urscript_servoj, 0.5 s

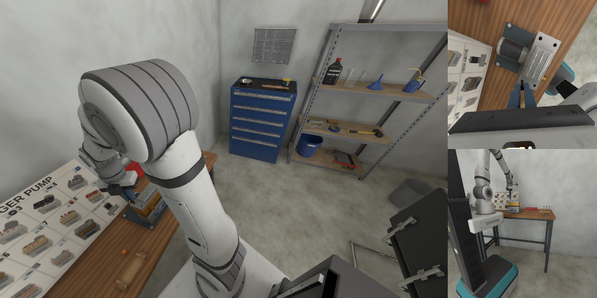R joints -9 8 122 0 50 52, 457 65 987, 0 1 -100, -68 -73 -1, 8. Torso joints 455. Base. Head -51 40. Camera -23 84 1496, 48 -59 -64, -77 -63 0
servoj([-0.1586, 0.1370, 2.1238, 0.0070, 0.8782, 0.9052])
rq_move(237)
set_torso([0.455])
set_base([0.000, 0.000, 0.0000])
set_head([-0.8861, 0.7006])

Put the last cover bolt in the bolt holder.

servoj([-0.1446, 0.0670, 2.0276, 0.0056, 1.0460, 0.9033])
rq_move(255)
set_base([0.000, 0.000, -0.0001])
